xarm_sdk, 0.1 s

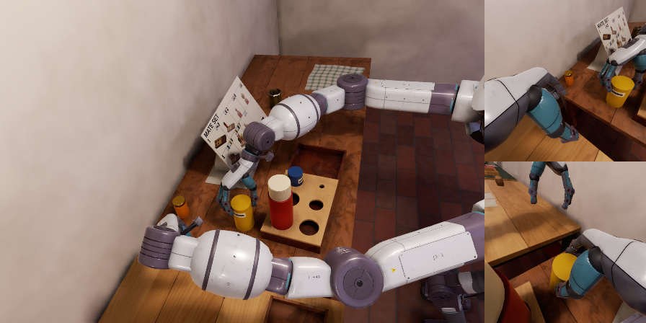R 876 213 104, -20 28 -94, 81 58 0, 61, tips 22 18 153, 30 99 154, 6 100 154. L 957 428 183, -20 -28 -94, -82 57 0, 90, tips 22 -3 154, 30 -113 155, 6 -113 155. Base. Camera 525 887 1027, 31 -66 -69, -94 -31 -13
right.set_servo_cartesian([875.8, 213.3, 104.3, 179.8, -19.9, 125.8])
right.set_gripper_position(439)
right.move_thumb(21.6, 17.6, 153.0)
right.move_index(30.2, 99.3, 154.4)
right.move_middle(5.6, 99.7, 153.9)
left.set_servo_cartesian([957.2, 428.3, 182.6, 179.8, -19.8, -124.5])
left.set_gripper_position(643)
left.move_thumb(21.6, -2.9, 153.9)
left.move_index(29.9, -113.4, 155.1)
left.move_middle(5.8, -113.4, 154.6)
base.move(0.0, 0.0, 0.0)

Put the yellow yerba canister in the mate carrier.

right.set_servo_cartesian([876.1, 213.1, 105.0, 179.8, -19.9, 125.8])
right.set_gripper_position(332)
right.move_thumb(23.6, 47.7, 147.9)
right.move_index(29.9, 77.8, 151.4)
right.move_middle(6.4, 86.2, 151.9)
left.set_servo_cartesian([957.2, 428.3, 182.7, 179.8, -19.8, -124.5])
left.move_thumb(21.7, -2.8, 153.9)
left.move_index(29.9, -113.3, 155.2)
left.move_middle(5.8, -114.2, 154.6)
